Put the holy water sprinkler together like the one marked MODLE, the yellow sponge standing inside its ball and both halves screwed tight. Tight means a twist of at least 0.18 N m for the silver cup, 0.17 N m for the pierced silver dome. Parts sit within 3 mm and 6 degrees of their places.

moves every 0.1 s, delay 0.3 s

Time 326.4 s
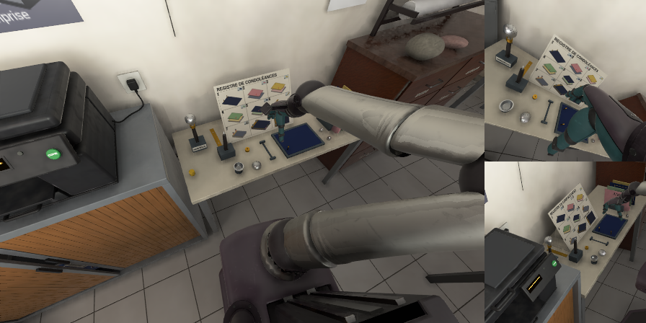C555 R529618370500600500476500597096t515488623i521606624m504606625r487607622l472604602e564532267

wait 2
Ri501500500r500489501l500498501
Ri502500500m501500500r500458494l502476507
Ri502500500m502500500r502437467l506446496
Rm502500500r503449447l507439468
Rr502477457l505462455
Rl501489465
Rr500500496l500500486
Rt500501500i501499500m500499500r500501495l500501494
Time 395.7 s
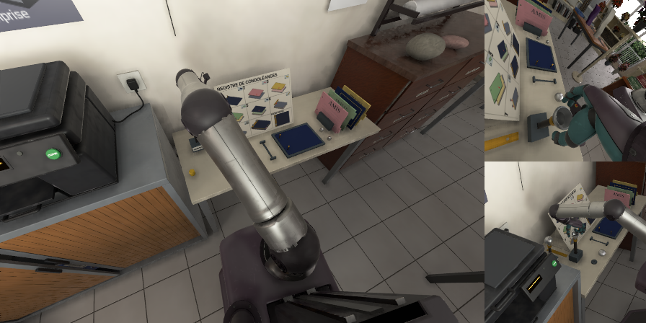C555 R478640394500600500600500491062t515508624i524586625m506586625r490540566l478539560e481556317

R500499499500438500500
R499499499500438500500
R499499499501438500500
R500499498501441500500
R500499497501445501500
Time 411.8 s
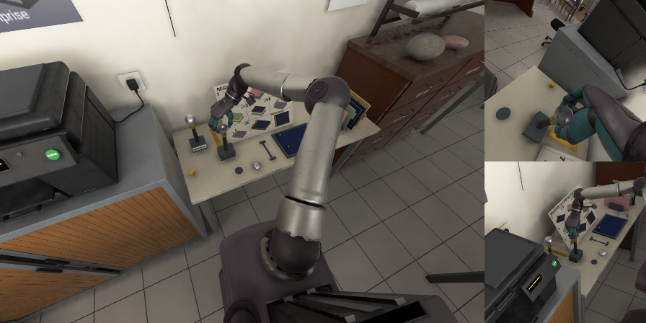C555 R477642393500600500408500462038t515519624i524572625m506574625r490542557l478541552e549563338

R500498499501527501500
R500498499501528500500
R500498500500528500500
R500498500500527500500t503523494r500501500
R501498500500527500500
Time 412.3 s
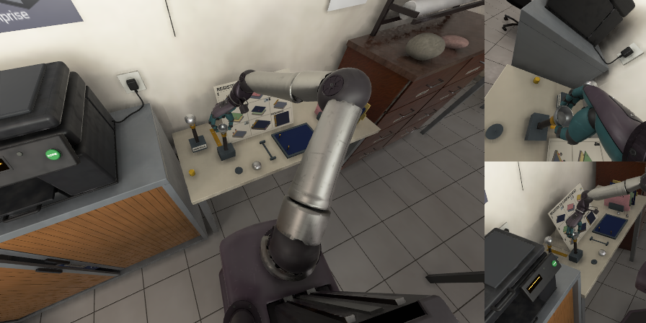C556 R478645392500600500400500500038t514519624i524572625m506574625r490542556l478542551e554557331

R500498499501527500500
R500499499501527500500
R500499499501527500500
R500499500500527500500
R500499500500527500500
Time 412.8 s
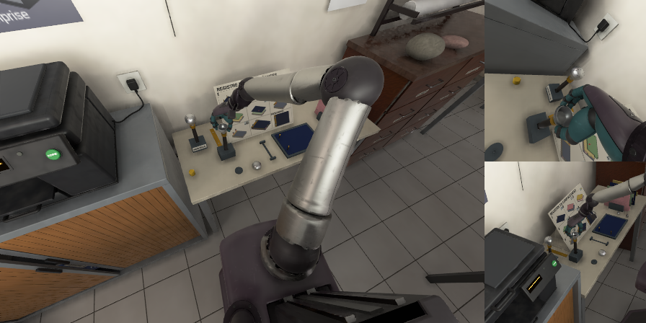C556 R478645392500600500409500541038t515520624i524572625m506574625r490543556l478542551e549548323

R500499500500527500500
R500499499500527500500
R501499499500527500500
R501499500500527500500
R501499499500527500500
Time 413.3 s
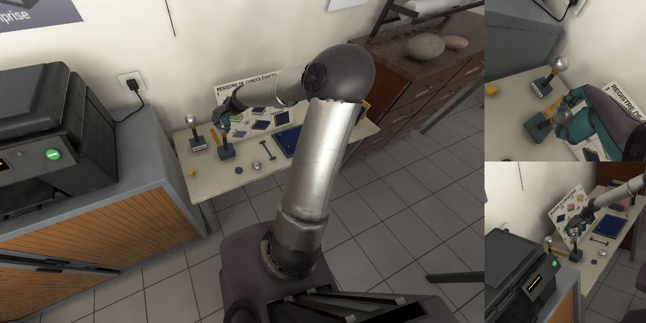C555 R477642394500600500436500576038t515520624i524572625m506574625r490543556l478542551e532537313

R500499499500527499500
R501499499500527499500
R501499500500527499500
R502499500500528499500
R502499500500528499500
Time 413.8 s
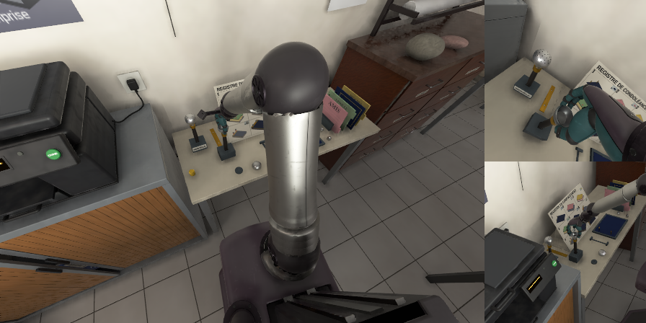C555 R477642394500600499472500596038t515520624i524572625m506574625r490543556l478542551e509534304

R502499500500528499500
R501498500500527499500
R501498500500527499500
R501497500500527499500t504523494i497488497
R501497500500527500500
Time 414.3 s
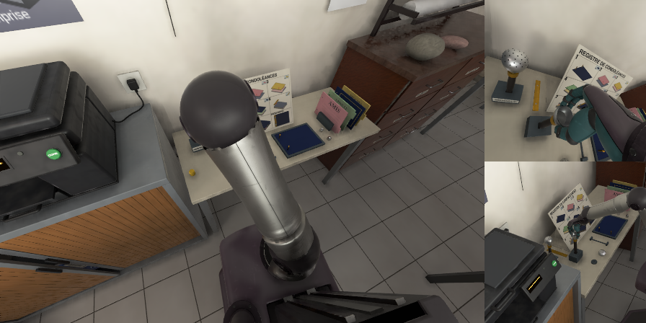C555 R478642394499600500514500599038t515520624i524572625m506574625r490543556l478542551e487539294

R501498500500527500500
R502499499500527500500
R502500499500527500500
R502500499500528500500
R501500499499527500500
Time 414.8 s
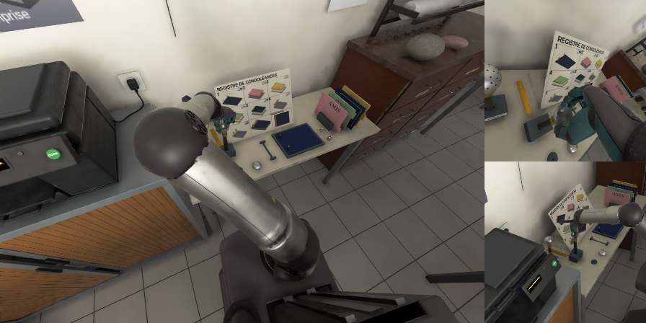C555 R478641394500600500553500585038t516519624i523572625m505573625r490543556l478542551e471549290

R501500499499527500500t501523494m501488496
R502499499499527500500
R502499499500527500500
R501500499500527500500
R501499499500527500500
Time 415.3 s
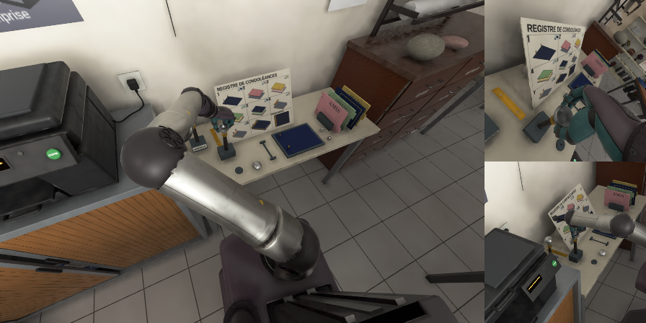C555 R478641394500600500583500556038t516519624i523572625m506573625r490543556l478542551e463559293

R502499499499527500500
R502499499499527501500
R502499499499527501500
R501499499500527501500
R501499499500527500500
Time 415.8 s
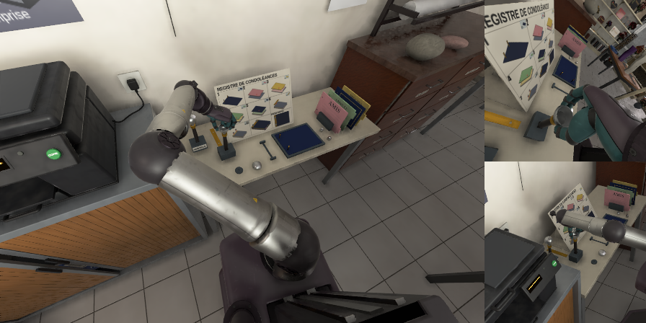C555 R478641393500600500599500517038t516519624i523572625m507573625r490543556l478542551e460568300

R502499499500527500500
R502499499500527501500
R502499499500527501500
R502499500499526501500
R502499500499518500500t500524495i499489498m500489497
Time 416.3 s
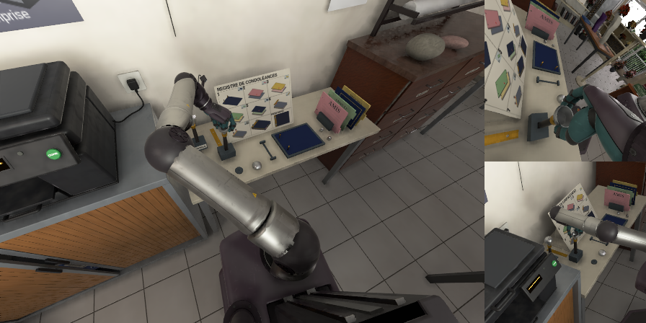C555 R478641393500600500597500475038t516519624i523572625m507573625r490543556l478542551e461575311

hold
hold
hold
R501499499
Rt502518496i499492498m500491497
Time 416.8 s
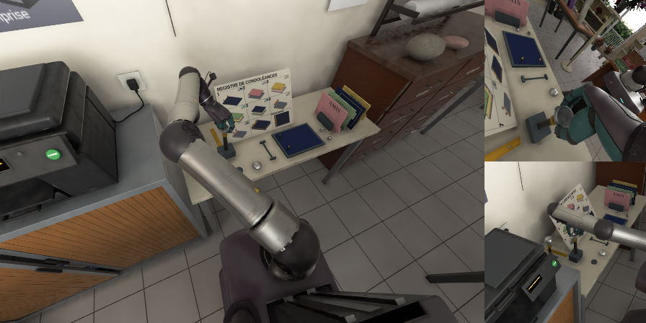C555 R478641393500600500588500453038t514519624i523572625m507573625r490543556l478542551e464578317

Rt501506499i500497499m500497499
R501499499t500499500i500501500m500501500
Rt500497500i500503500m500503500
Rt500495500i499505500m500505500
Rt500489500i500513500m500512500r500498503l501498503
Rt501491500i500511500m500509500r500497504l501497504
Rt501495500i500507500r500499505l500499504
Ri500501500r500499503l500499502
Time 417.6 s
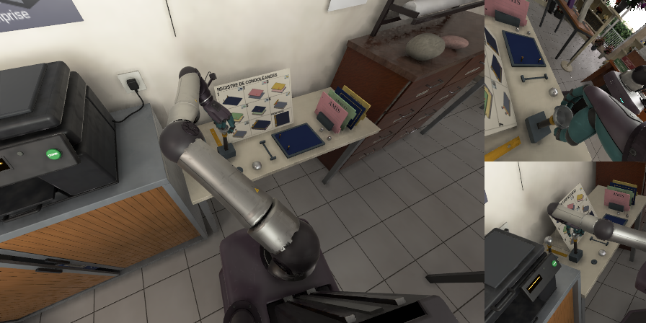C555 R478641393500600500588500453052t514512625i523579625m507580626r490543557l478542551e464578317

Rl500500502
Rt500501500r500500502
Rr500500502l501500502
Rr500500502
Rr500500502l501500502
Rr500500502l500500502
Rr500500502
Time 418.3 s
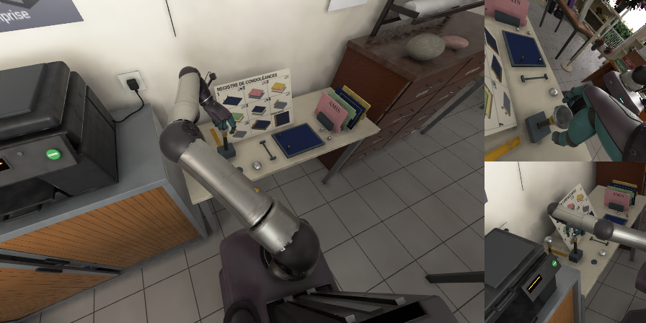C555 R478641393500600500588500453062t515508625i524585625m507586626r490540564l479539558e464578317

R501499499500498500500
R501499499500490501500e494499490
R501499499501478501500
R500499500501462501500
R500498500501449500500
R500498500500441499500
R501498499501438499500
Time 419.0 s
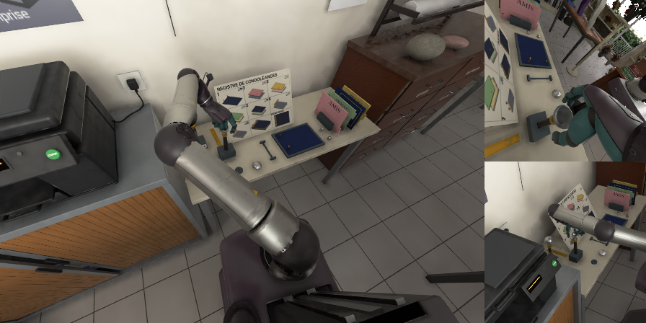C555 R478641393499600500597501474062t515508625i524585625m507586626r490540566l478539559e461575311

R501499499501437499500
R500499499501437500500
R499499499501437500500
R500499499501438500500
R500499498501443500500
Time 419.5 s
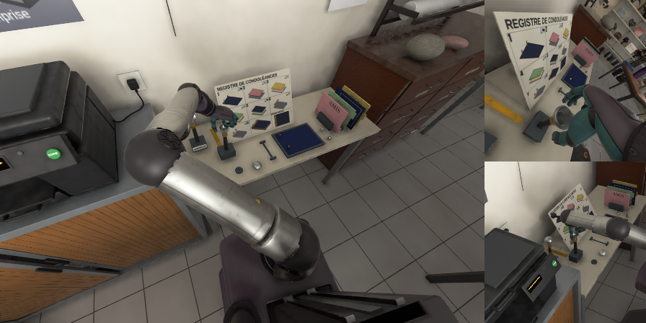C555 R478641394499600499578501562062t515508625i524585625m507586626r490540566l478539559e464557292

R500499498501447500500
R499498498501452501500e571468523
R500497499501457501500
R501497499501462501500e565485526
R501497500501464501500e563491526
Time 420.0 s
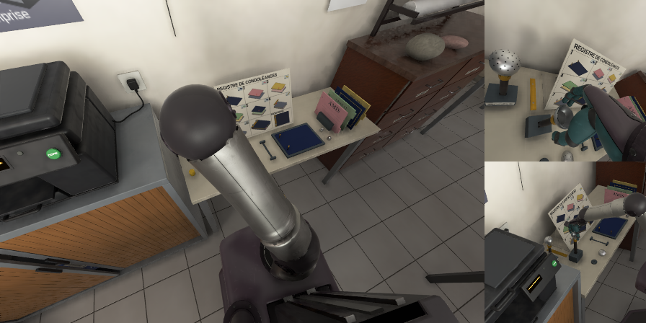C555 R477642394501600498504502600062t515508625i524585625m507586626r490540566l478539559e490538296

R501497499501463501500e560497526
R501497499501461501500
R501497499501460502500e555507528
R501497500500454502500
R501497500500446502500
